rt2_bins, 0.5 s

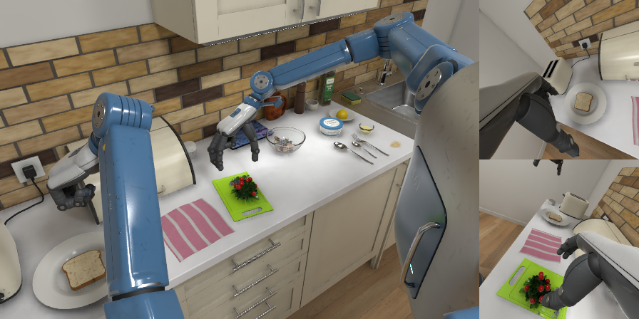R 576 -537 1058, -10 22 -97, 83 56 4, 112, tips 22 0 176, 34 133 178, 9 133 178, -14 57 94, -31 56 84. L 801 -74 1230, 0 0 -100, -100 0 0, 97, tips 21 16 175, 21 -143 178, 9 -62 106, -14 -56 98, -30 -56 86. Camera 370 439 1765, 16 -80 -58, -98 -19 -2

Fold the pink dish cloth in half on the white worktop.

0 128 128 128 128 128 128 70 128 116 127 119 140 127 128 71 71 128 128 128 128 128 128 128 128 128 128 128 128 74 128 128 128 128 128 128 128 128 128 128 128 126 128 128 128
